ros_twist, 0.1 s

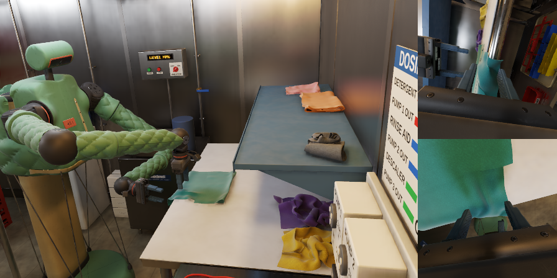R 749 -104 959, -1 0 -100, 2 -100 0, 67. L 642 -130 898, 99 -14 -7, -7 1 -100, 42. Base. Camera 1308 -1341 1646, -30 89 -34, 95 30 -8

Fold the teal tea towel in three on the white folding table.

right_twist: {linear: {x: 0.054, y: 0.094, z: 0.043}, angular: {x: 0.02, y: -0.05, z: 0.00}}
right_gripper: {position: 0.080}
left_twist: {linear: {x: -0.058, y: 0.003, z: -0.006}, angular: {x: 0.04, y: 0.04, z: 0.11}}
left_gripper: {position: 0.045}
cmd_vel: {linear: {x: 0.000, y: 0.000}, angular: {z: 0.00}}
